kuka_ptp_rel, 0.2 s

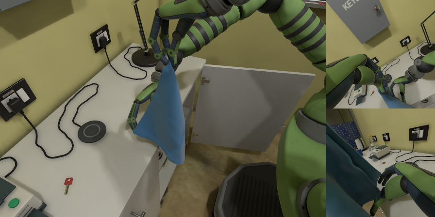R joints -7 51 23 85 28 30 -28, 605 188 875, -46 55 -69, 77 64 0, 67, tips 15 0 145, 23 83 144, 6 82 144. L joints -66 -1 -38 105 -49 48 44, 564 166 1131, 18 0 -98, -98 -1 -18, 0, tips 11 -30 146, 24 -40 143, 5 -46 145. Torso joints 310. Camera 412 539 1379, 29 -63 -72, -91 -41 0

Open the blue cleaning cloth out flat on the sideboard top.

R: PTP_REL {A1 0.02, A2 -0.04, A3 0.05, A4 0.15, A5 0.03, A6 -0.11, A7 -0.03}
R: GRIP(46.6)
R: SET_thumb({thumb_x -0.5, thumb_y 7.6, thumb_z 1.4})
R: SET_index({index_x 0.0, index_y -7.8, index_z 0.0})
R: SET_middle({middle_x 0.0, middle_y -8.0, middle_z 0.1})
